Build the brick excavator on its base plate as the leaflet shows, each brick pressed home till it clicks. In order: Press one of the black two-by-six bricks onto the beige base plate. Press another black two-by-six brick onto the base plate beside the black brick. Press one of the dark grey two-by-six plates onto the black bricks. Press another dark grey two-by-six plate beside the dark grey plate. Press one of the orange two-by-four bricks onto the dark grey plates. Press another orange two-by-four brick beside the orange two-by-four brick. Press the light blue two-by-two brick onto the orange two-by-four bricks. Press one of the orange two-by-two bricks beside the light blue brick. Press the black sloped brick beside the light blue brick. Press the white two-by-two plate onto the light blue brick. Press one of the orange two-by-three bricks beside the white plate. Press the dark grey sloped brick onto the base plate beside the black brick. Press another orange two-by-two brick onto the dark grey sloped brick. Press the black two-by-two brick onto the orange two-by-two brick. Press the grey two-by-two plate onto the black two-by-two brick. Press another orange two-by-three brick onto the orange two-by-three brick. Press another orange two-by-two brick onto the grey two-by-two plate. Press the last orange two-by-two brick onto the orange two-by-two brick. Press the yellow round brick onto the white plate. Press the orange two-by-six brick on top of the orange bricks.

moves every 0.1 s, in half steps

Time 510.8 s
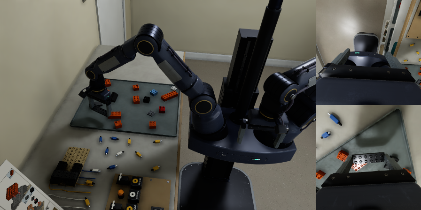C540 R441712487500600501413499550095e500605467 L593662398500600500401500513110e662586430

R476494394500476500500
R478494398500476500500
R476496397499476502500
R475498399499476502500
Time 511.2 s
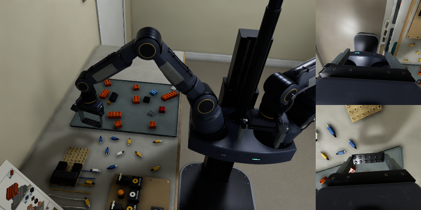C540 R435711464500600500406499533095e499605461 L593662398500600500401500513110e662586430

R473496397500476500500
R473496395500476500500
R473498400499478502500
R473500400499482502500
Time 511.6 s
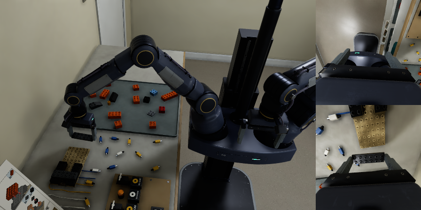C540 R430710445500600501402500518095e495610454 L593662398500600500401500513110e662586430

R473500400500490500500
R473500397500494500500
R475500402
R479500413499500502500
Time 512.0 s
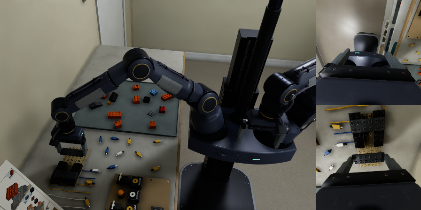C540 R423711421500600501401500511095e490618444 L593662398500600500401500513110e662586430

R483504429
R490510450
R496512473
R501510493
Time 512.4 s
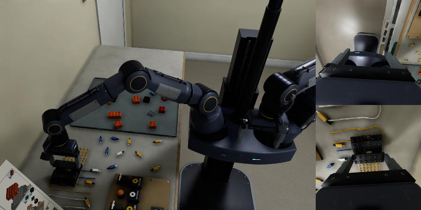C540 R421713409499600500401499511095e488625438 L593662398500600500401500513110e662586430

R502508501
R503504503
hold
R502498501
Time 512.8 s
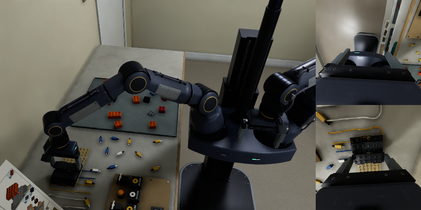C540 R421715409499600500401499511095e488625438 L593662398500600500401500513110e662586430

hold
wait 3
R503496503
R503496505
hold
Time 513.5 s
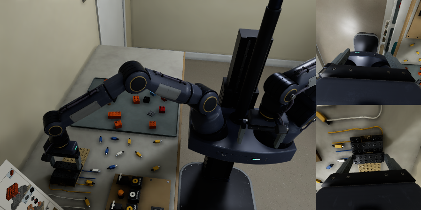C540 R421714409499600500401499511095e488625438 L593662398500600500401500513110e662586430

hold
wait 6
R502500501
R504502501
R504504501501500498500
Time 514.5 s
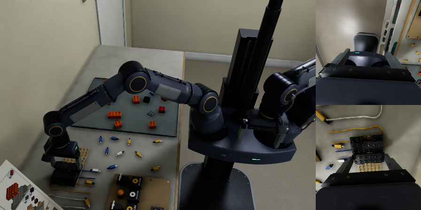C540 R421715409499600500401499511095e488625438 L593662398500600500401500513110e662586430

R504504501
R503506503
R503506503
R503506503
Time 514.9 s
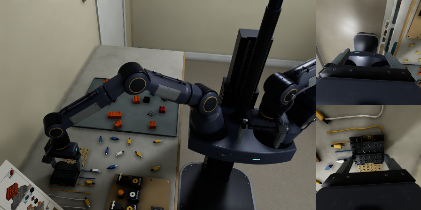C540 R421717409500600501401500511095e487626438 L593662398500600500401500513110e662586430

R503504503
hold
R502498501
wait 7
R502500501
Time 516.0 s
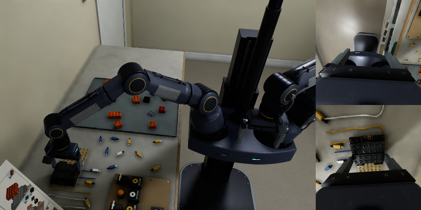C540 R421717409500600501401500511095e487627438 L593662398500600500401500513110e662586430

R502506501
R502510501
R503516503
R503520503
